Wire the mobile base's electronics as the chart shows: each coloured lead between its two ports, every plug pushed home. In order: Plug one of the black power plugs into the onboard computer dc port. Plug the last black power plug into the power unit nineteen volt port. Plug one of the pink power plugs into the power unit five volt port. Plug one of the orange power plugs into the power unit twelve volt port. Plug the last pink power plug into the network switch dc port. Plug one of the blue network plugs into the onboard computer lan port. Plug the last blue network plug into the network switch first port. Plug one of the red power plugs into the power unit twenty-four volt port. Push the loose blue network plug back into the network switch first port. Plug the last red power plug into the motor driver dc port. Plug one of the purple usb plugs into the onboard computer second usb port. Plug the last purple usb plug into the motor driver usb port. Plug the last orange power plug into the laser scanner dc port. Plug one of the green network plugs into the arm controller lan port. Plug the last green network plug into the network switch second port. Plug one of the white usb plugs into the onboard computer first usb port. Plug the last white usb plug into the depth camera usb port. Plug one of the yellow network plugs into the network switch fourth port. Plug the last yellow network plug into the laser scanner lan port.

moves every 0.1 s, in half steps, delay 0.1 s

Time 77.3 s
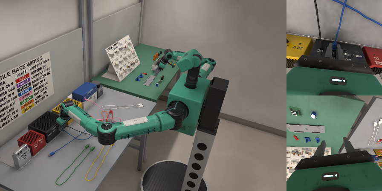C532 R549753746459591503493500400060e662720748 L387783577469594513461500408014e472724507

hold
hold
L502498499500500500500
hold
L504498498500500500515
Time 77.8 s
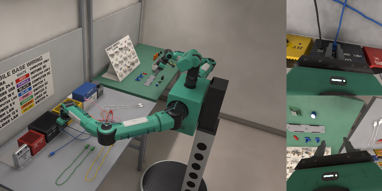C532 R549753746459591503493500400060e663720748 L387783577469594513461500408014e472724506

L504498498500500500503
L504496498500500500505
L504492498
L511478495
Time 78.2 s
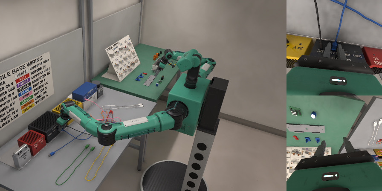C532 R549753746459591503493500400060e663720748 L388783577469594512461499408022e472724506

L521460489e508478479
L528456479500496500500
L529464470500488500500
L519480457502472499504
